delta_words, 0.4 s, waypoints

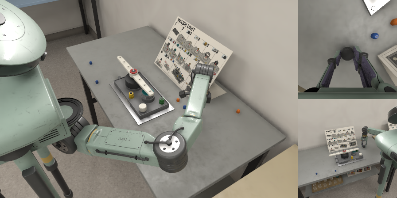R 209 791 715, 0 100 0, 14 0 99, 34. Base. Camera 824, 0 69 72, 100 0 0

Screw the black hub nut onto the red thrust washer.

R up 25 close 4 B500500500
